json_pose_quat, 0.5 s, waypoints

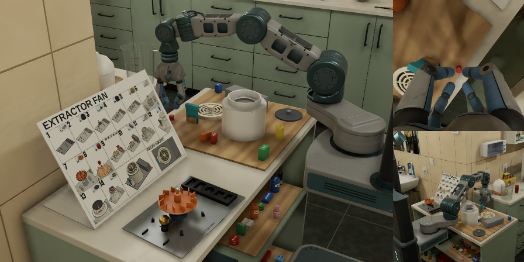R 708 6 75, 0 0 -100, 97 -25 0, 30, tips 0 -24 157, 24 0 157, 0 25 157, -24 0 157. Base. Camera -175 1287 797, 46 -75 -47, -86 -51 -1
{"arm": {"position": [0.708, 0.006, 0.075], "rotation": [0.001, 0.792, 0.611, 0.001], "gripper": 0.030, "thumb": [0.000, -0.024, 0.157], "index": [0.024, 0.000, 0.157], "middle": [0.000, 0.025, 0.157], "ring": [-0.024, 0.000, 0.157]}, "base": [0.000, 0.000, 0.000]}

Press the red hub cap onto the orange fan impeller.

{"arm": {"position": [0.710, 0.007, 0.027]}}
